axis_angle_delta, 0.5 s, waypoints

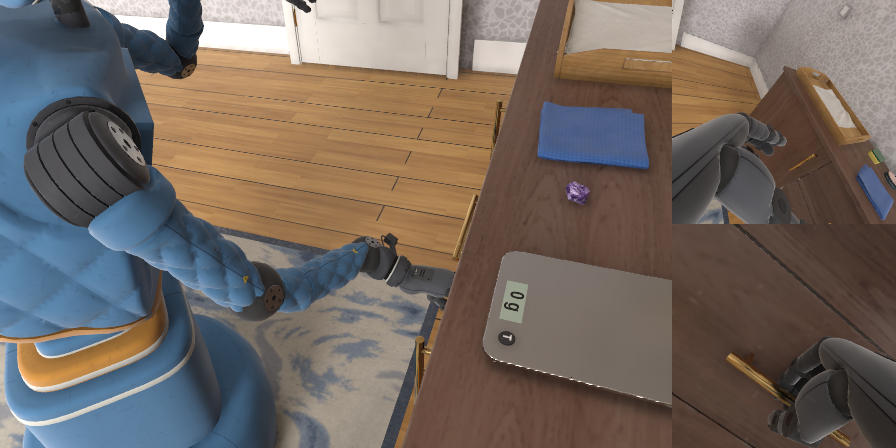R 674 -243 70, 34 -34 -88, 62 -62 48, 9, tips 17 33 124, 25 61 125, 6 57 125, -14 60 122. L 552 190 607, 33 -88 -35, -84 -44 31, 96, tips 17 13 122, 29 -106 123, 6 -107 125, -18 -107 121. Camera 238 -830 950, 24 71 -66, 91 -40 -9

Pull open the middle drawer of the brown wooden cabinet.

right position: -5.7 5.7 0.0; rotation: 0.19 -0.18 0.97 0.2; gripper: 0.0; thumb: 0.0 0.8 0.0; index: 0.0 0.0 0.0; middle: 0.0 -0.1 -0.1; ring: 0.0 -0.2 -0.1
left position: 0.0 0.0 0.0
